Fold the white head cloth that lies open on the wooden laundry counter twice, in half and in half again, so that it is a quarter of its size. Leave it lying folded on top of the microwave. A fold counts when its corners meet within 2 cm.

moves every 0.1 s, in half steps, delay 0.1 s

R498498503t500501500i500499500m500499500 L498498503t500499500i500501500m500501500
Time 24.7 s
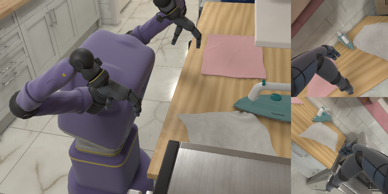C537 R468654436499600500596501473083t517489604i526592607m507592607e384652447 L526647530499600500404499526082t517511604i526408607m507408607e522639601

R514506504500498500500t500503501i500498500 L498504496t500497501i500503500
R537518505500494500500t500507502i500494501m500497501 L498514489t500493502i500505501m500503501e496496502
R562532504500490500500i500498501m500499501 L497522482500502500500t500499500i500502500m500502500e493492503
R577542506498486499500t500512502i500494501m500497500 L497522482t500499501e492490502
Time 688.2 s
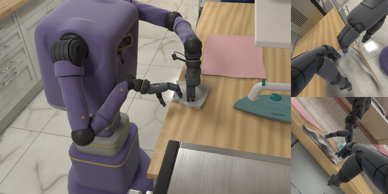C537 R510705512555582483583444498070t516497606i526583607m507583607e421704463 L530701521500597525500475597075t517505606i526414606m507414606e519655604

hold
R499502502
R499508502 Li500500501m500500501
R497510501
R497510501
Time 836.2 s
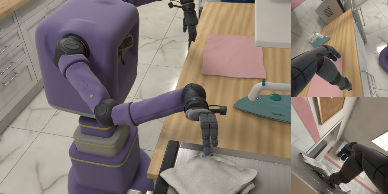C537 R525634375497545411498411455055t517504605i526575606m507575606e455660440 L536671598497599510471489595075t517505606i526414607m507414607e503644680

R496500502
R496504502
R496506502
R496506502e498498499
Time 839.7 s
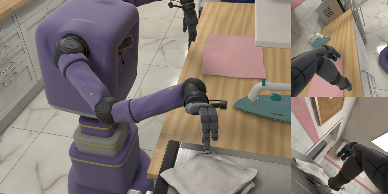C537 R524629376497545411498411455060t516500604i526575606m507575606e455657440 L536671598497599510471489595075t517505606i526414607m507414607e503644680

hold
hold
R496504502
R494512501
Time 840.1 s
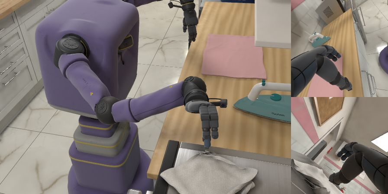C537 R524629376497545411498411455055t517505605i526575606m507575606e455657440 L536671598497599510471489595075t517505606i526414607m507414607e503644680

R494516501
R494514501
R496512502
R497508501
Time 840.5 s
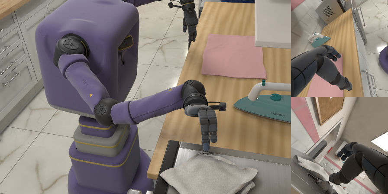C537 R524632376497545411498411455055t517505605i526575606m507575606e454659440 L536671598497599510471489595075t517505606i526414607m507414607e503644680

R497506501
R497506501
R496506502
R496506502
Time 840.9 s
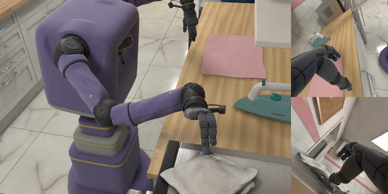C537 R524634376497545411498411455055t517505605i526575606m507575606e454660440 L536671598497599510471489595075t517505606i526414607m507414607e503644680

R497506501
R499506502
R499506502
R497506501
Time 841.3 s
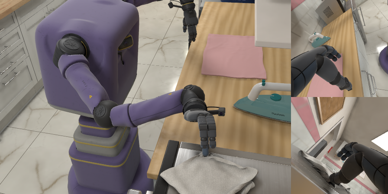C537 R524636376497545411498411455054t517505605i526575606m507575606e453661440 L536671598497599510471489595075t517505606i526414607m507414607e503644680

R497508501
R497508501
Rt500495500
hold
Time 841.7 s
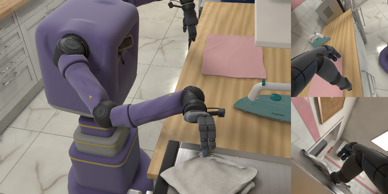C537 R524637376498545411498411455050t517509605i526575606m507575606e453661440 L536671598497599510471489595075t517505606i526414607m507414607e503644680

R498504499t499492500
hold
Rt499491500
Rt500490500
Rt500489500
R497500498t500488499
R497496498
R498494499t499488499
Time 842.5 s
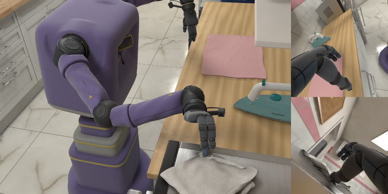C537 R524636376498545411498411455053t517507606i526575606m507575606e453661440 L536671598497599510471489595075t517505606i526414607m507414607e503644680

R498490499t499489499
R497488501
R497488501
R497488501t500496499
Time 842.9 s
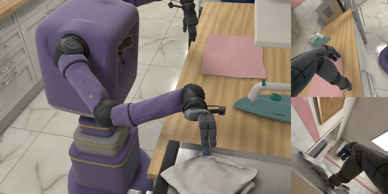C537 R524635376497545411498411455060t516499605i526575606m507575606e454660440 L536671598497599510471489595075t517505606i526414607m507414607e503644680

R497484501t500499499
R496478502t500504500
R496472502t500507501e506482499
R497470501
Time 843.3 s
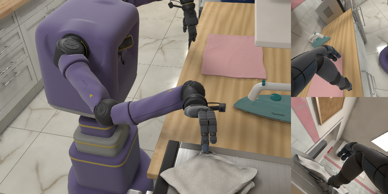C537 R524631376497545411498411455059t516500605i526575606m507575606e454658440 L536671598497599510471489595075t517505606i526414607m507414607e503644680

R497472501t500505500
R499482502
Rt500501500
hold
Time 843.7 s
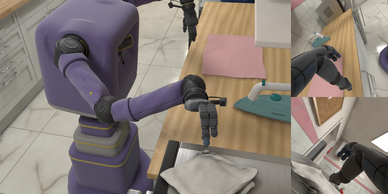C537 R524627376497545411498411455055t516505605i526575606m507575606e455656440 L536671598497599510471489595075t517505606i526414607m507414607e503644680

R496498502
hold
R494498501
R486506503
R476514504
R476516504
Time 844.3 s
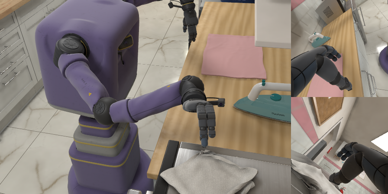C537 R522629376497545411498411455055t516505606i526575606m507575606e454657439 L536671598497599510471489595075t517505606i526414607m507414607e503644680

R481516504
R491516504
R497512501
R503508499
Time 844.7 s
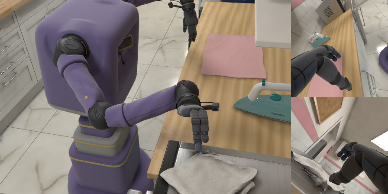C537 R519633377498545411498411455055t516505606i526575606m507575606e450660438 L536671598497599510471489595075t517505606i526414607m507414607e503644680

R507508500
R508508498
R508506498
R508504498
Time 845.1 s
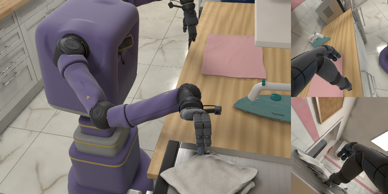C537 R521635376497545411498411455055t516505606i526575606m507575606e451661438 L536671598497599510471489595075t517505606i526414607m507414607e503644680

R507502497
R507500497
R505500496
R503502499
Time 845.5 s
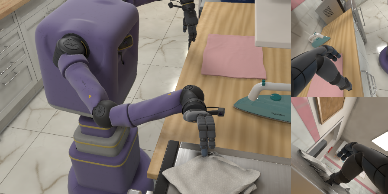C537 R524636375497545411498411455054t516505606i526575606m507575606e453660440 L536671598497599510471489595075t517505606i526414607m507414607e503644680

R500506500t501500500
hold
Rt501498500
R497496501
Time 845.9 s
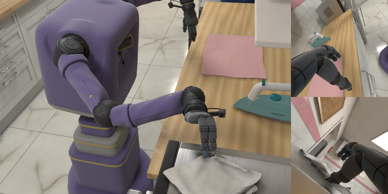C537 R524637375497545411498411455052t517508606i526575606m507575606e453660440 L536671598497599510471489595075t517505606i526414607m507414607e503644680

R497490501t500496500
R497486501
R497486501t500496500
R497484501t500499500
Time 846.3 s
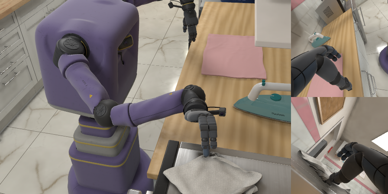C537 R524635375497545411498411455055t517504606i526575606m507575606e454659440 L536671598497599510471489595075t517505606i526414607m507414607e503644680

R497482501
R498480503t500501500
R498476503
R501470506
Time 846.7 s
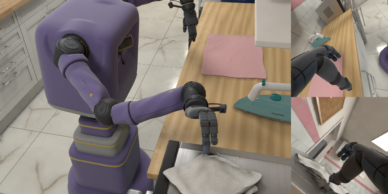C537 R524631375497545411498411455056t517504606i526575606m507575606e455658440 L536671598497599510471489595075t517505606i526414607m507414607e503644680

R505468508
R509468513
R510472514
R505482510
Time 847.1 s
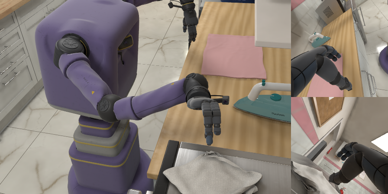C537 R526626377497545411498411455055t517504606i526575606m507575606e457655441 L536671598497599510471489595075t517505606i526414607m507414607e503644680

R500492504
hold
hold
R496482510
R496468521t500496500i500505500m500505500
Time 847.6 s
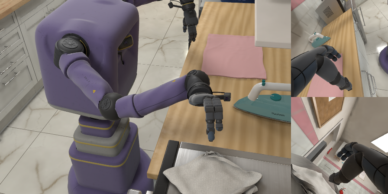C537 R527624378497545411498411455055t517504606i526575606m507575606e459654442 L536671598497599510471489595075t517505606i526414607m507414607e503644680

R489460540e501488498
R481460556t500495500i500506500m500506500
R468466572t500492500i500508500m500508500
R460474586t500494500i500505500m500505500
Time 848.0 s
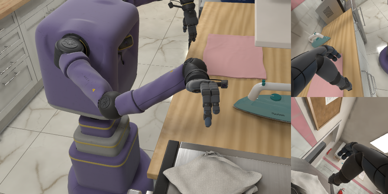C537 R525617386498545411498411455064t517501606i526580606m507580606e458653441 L536671598497599510471489595075t517505606i526414607m507414607e503644680

R457482594t500491498i500510500m500510500
R456488595
R459494587501500503500e506520509
R464498575e514530519
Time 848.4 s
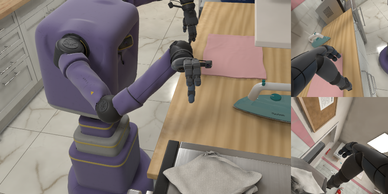C537 R515613408498545411498411455083t516491604i526591606m507591606e456657441 L536671598497599510471489595075t517505606i526414607m507414607e503644680

R470500554e518532523
R476500537e515528521
R485500519e509518515
Re505504508
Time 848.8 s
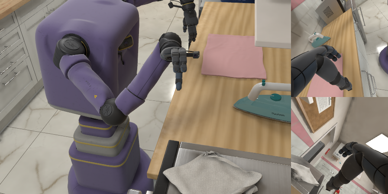C537 R510613418498545411499411455083t516489604i526592606m507592606e458662444 L536671598497599510471489595075t517505606i526414607m507414607e503644680

hold
hold
hold
hold
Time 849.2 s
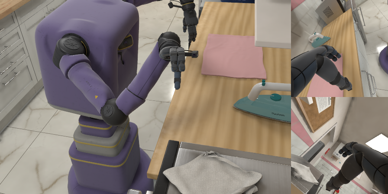C537 R510613419497545411499411455083t516489604i526592606m507592606e459663445 L536671598497599510471489595075t517505606i526414607m507414607e503644680

R496496500
hold
hold
hold
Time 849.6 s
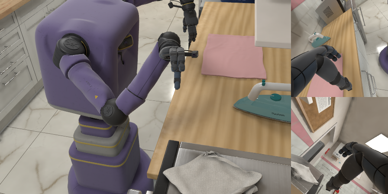C537 R510613419497545411499411455083t516489604i526592606m507592606e459663445 L536671598497599510471489595075t517505606i526414607m507414607e503644680

hold
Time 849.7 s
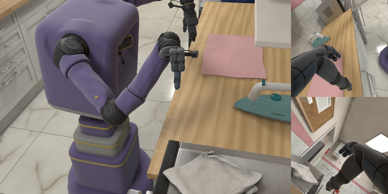C537 R510613418497545411499411455083t516489604i526592606m507592606e459663445 L536671598497599510471489595075t517505606i526414607m507414607e503644680

hold
hold
hold
hold
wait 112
done
